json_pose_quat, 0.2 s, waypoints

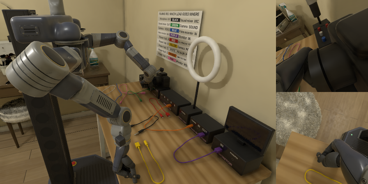R 251 -495 26, 61 -35 -71, -77 -3 -64, 0, tips 30 55 118, 19 39 120, 6 45 63, -10 43 56, -22 42 51. L 567 203 27, 26 4 -97, 13 -99 0, 1, tips 16 -35 105, 19 -57 108, 6 -45 62, -10 -43 56, -22 -42 51. Base. Camera 131 -900 567, 27 87 -43, 96 -29 0
{"right": {"position": [0.251, -0.495, 0.026], "rotation": [0.116, -0.619, 0.686, -0.363], "gripper": 0.000, "thumb": [0.030, 0.055, 0.118], "index": [0.019, 0.039, 0.120], "middle": [0.006, 0.045, 0.063], "ring": [-0.010, 0.043, 0.056], "little": [-0.022, 0.042, 0.051]}, "left": {"position": [0.567, 0.203, 0.027], "rotation": [0.009, -0.989, -0.067, -0.131], "gripper": 0.001, "thumb": [0.016, -0.035, 0.105], "index": [0.019, -0.057, 0.108], "middle": [0.006, -0.045, 0.062], "ring": [-0.010, -0.043, 0.056], "little": [-0.022, -0.042, 0.051]}, "base": [0.000, 0.000, 0.000]}

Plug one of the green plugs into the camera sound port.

{"right": {"position": [0.252, -0.495, 0.026], "rotation": [0.116, -0.620, 0.686, -0.363], "thumb": [0.022, 0.077, 0.105], "index": [0.025, 0.015, 0.102], "ring": [-0.011, 0.043, 0.055], "little": [-0.021, 0.042, 0.051]}, "left": {"position": [0.574, 0.205, 0.028], "rotation": [0.009, -0.989, -0.066, -0.131], "gripper": 0.000, "thumb": [0.019, -0.044, 0.102], "index": [0.021, -0.046, 0.102], "ring": [-0.011, -0.043, 0.056], "little": [-0.021, -0.041, 0.052]}}
